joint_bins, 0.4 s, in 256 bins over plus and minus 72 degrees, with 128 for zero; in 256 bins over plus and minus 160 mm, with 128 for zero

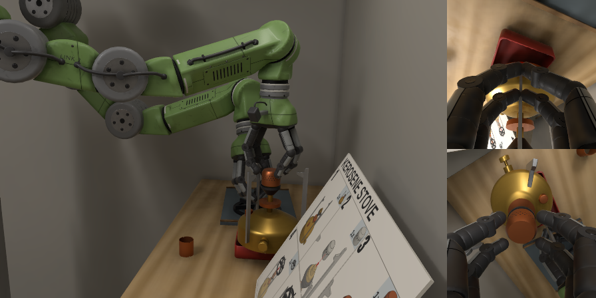R joints -21 48 18 42 128 137 -4, 642 11 196, 0 0 -100, -89 46 0, 33, tips 18 -24 147, 18 25 147, -18 25 147, -18 -24 147. L joints -2 25 8 78 157 125 -15, 608 98 101, 14 -35 -93, 93 37 0, 0, tips 19 5 145, 18 -5 145, -18 -7 146, -18 6 146. Torso joints 804. Base. Camera 622 -833 427, -9 97 -22, 99 10 2

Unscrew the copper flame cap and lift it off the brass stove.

128 131 118 135 127 129 193 66 128 128 128 128 128 128 128 128 128 128 128 128 128 128 128 128 128 128 128 0 128 128 128 128 128 128 128 128 128 128 128 128 128 128 128 128
